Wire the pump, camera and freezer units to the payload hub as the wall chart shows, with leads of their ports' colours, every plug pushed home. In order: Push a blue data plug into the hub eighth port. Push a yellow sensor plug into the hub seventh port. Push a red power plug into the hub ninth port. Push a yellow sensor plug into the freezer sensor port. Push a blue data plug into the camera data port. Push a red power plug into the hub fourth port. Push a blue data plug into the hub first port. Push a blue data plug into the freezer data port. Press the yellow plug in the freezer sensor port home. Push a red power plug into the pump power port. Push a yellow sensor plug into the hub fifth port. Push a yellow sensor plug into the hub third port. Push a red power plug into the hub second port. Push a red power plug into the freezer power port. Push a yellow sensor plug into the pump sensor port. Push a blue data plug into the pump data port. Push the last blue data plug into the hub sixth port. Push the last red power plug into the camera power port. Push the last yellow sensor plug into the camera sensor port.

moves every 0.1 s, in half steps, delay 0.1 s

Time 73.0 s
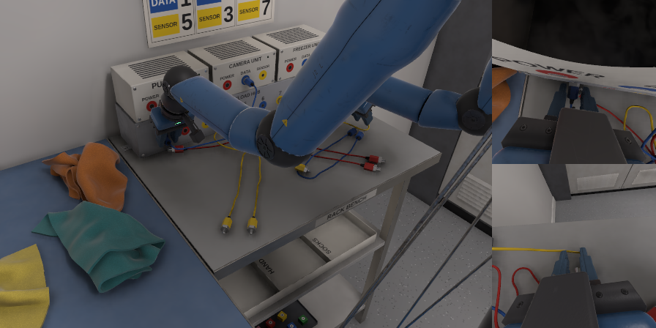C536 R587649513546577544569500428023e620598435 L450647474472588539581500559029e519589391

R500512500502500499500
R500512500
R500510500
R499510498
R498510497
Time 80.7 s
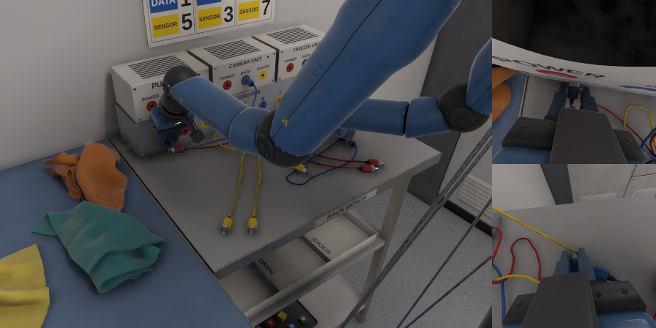C536 R574654501556561556570500429018e610596434 L450647474472588539581500559029e519589391

hold
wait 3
R498506501
R496506505
R494506509
R491504512
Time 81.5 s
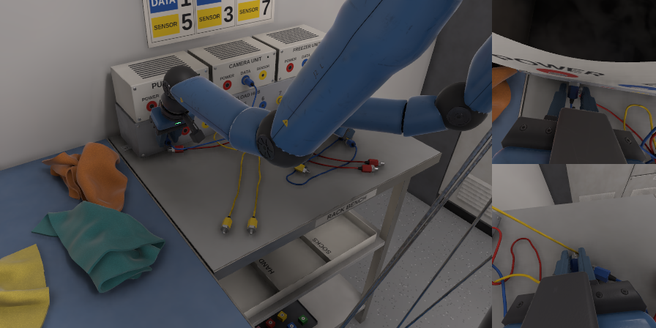C536 R573654501557562554569500428018e609596435 L451647474471588539581500559029e519589391

R491504512
R493504511501500502510
R495504508501500502507
hold
hold
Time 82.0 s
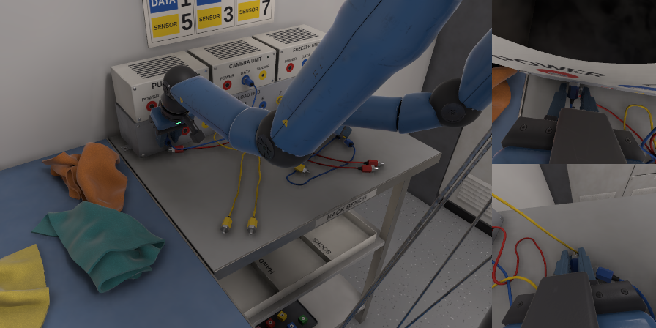C536 R572654503557562554569500428018e606595436 L450647474472588539581500559029e519589391

hold
hold
R501504502498500501497
hold
hold
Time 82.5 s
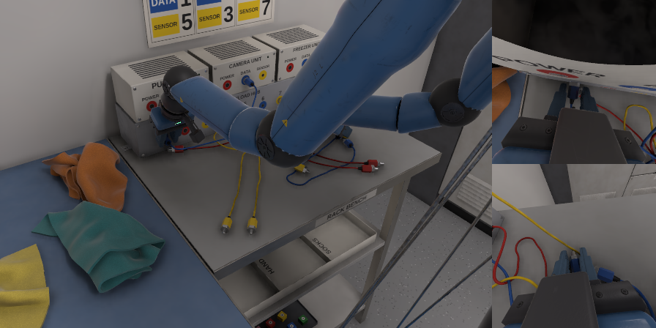C536 R572654503557562554569499428023e606595436 L450647474472588539581500559029e519589391

R500504500495498508500
R497506499490498514500
R496506498484498517500
R495506496482498520503
R494506494480500522500
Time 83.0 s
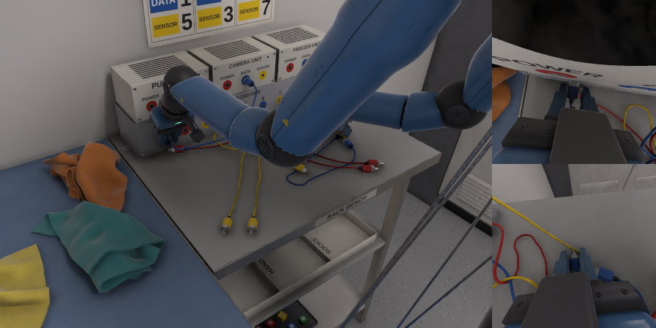C536 R571654503550571549570500429022e609596436 L451647474471588539581500559029e519589391

R494508494480500522500
R494508494480498522500
R497506495481498519500
R499506494483500515497
R497506495487500513490
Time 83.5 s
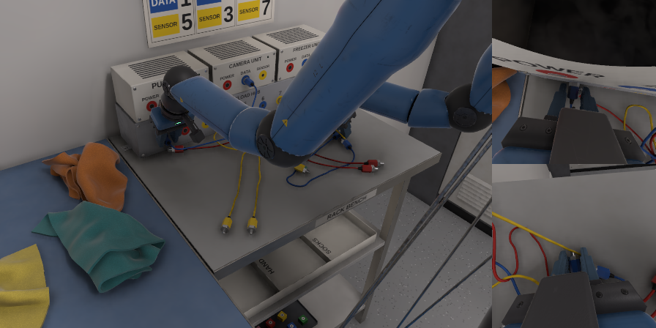C536 R570655502536586536571500430025e614597436 L450647474472588539581500559029e519589391

R497506495490500511490
R499506494492500510497
R501506497494500506506
hold
R501504497500502500490
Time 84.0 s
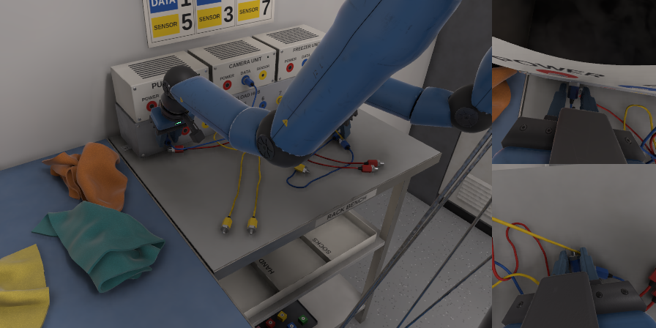C536 R569655502529591530571500430024e616597436 L450647474472588539581500559029e519589391

R502504496500500500490
R502504496498500501490
hold
R501504497498500501490
R501504497500500500490
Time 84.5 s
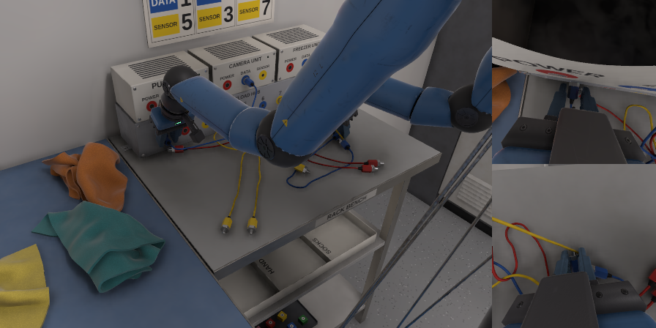C536 R569655501529591530571500430019e616597436 L450647474472588539581500559029e519589391

R502504499500500500491
R502504499498500501491
hold
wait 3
R500500500500500500500
hold
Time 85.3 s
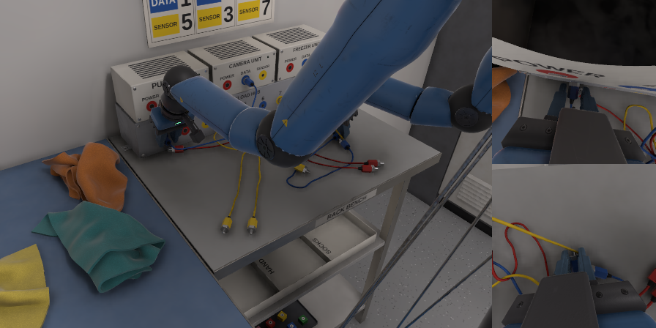C536 R569655501530591529571499430018e616597436 L450647474472588539581500559029e519589391

hold
hold
R500500500
hold
hold
hold
R500500500500500500510
R500500500500500500506
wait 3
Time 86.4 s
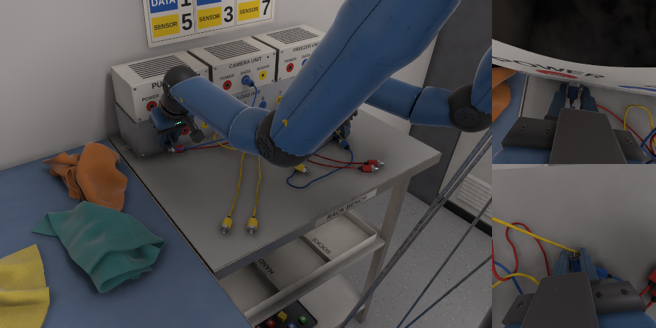C536 R569655502530591529571499430024e616597436 L450647474472588539581500559029e519589391

hold
hold
hold
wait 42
R503500501
R511502507
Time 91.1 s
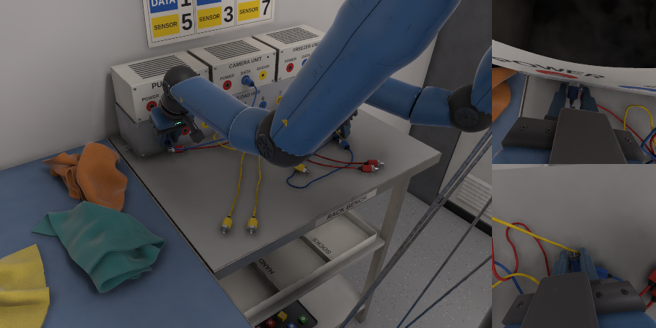C536 R569655502530591530571499430024e616597436 L450647474472588539581500559029e519589391

R522504517
R530500526501498502500
R535496530501494502500
R529490529500490500500
R522480524498484501500
